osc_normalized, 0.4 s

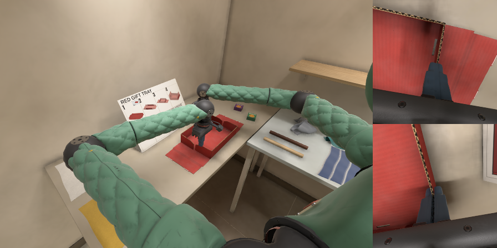R 896 -158 51, -1 0 -100, 90 43 -1, 2. L 683 -36 74, 0 0 -100, -41 91 0, 0. Base. Camera 79 349 701, 73 -36 -58, -42 -91 3

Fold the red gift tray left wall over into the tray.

[0.000, 0.000, 0.000, 0.000, 0.000, 0.000, 1.00, 0.000, 0.003, -0.007, 0.000, 0.000, 0.000, 0.99, 0.000, 0.000, 0.000]
